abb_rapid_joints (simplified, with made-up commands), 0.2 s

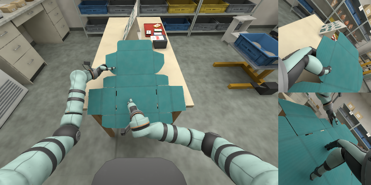R joints 39 18 -64 111 12 -95 90, 430 41 789, 33 3 -94, 90 30 32, 81, tips 13 -11 103, 18 89 104, 3 90 105. L joints 41 12 13 70 83 -65 59, 667 156 899, 19 -98 -9, -92 -21 34, 25, tips 14 -27 103, 17 -61 106, 4 -67 105. Torso joints 220. Base. Head 0 45. Camera 152 1 1334, 59 0 -81, 0 -100 0
T_ROB_R: MoveAbsJ [38.5,17.8,-64.4,110.7,12.0,-95.3,89.5], v10, fine, tool0;
T_ROB_R: g_MoveTo 80.6;
T_ROB_R: Set_thumb [13.1,-10.8,103.2];
T_ROB_R: Set_index [17.8,89.0,104.3];
T_ROB_R: Set_middle [3.2,89.7,104.8];
T_ROB_L: MoveAbsJ [41.2,12.4,13.0,70.1,83.4,-64.8,59.5], v10, fine, tool0;
T_ROB_L: g_MoveTo 24.6;
T_ROB_L: Set_thumb [14.2,-27.1,103.0];
T_ROB_L: Set_index [17.5,-61.5,105.8];
T_ROB_L: Set_middle [3.6,-67.1,104.7];
Set_torso [220.4];
Set_base [0.0,0.0,0.0];
Set_head [-0.1,44.8];

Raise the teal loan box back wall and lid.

T_ROB_R: MoveAbsJ [39.3,16.5,-60.8,109.8,20.5,-97.7,87.1], v80, fine, tool0;
T_ROB_R: Set_thumb [12.9,-10.0,103.5];
T_ROB_R: Set_middle [3.4,89.4,105.3];
T_ROB_L: MoveAbsJ [39.6,12.4,13.1,73.6,84.9,-65.6,58.5], v80, fine, tool0;
T_ROB_L: g_MoveTo 52.9;
T_ROB_L: Set_thumb [13.0,-9.2,104.4];
T_ROB_L: Set_index [17.5,-72.4,104.9];
T_ROB_L: Set_middle [3.6,-69.4,104.8];
Set_base [0.0,-0.2,0.0];
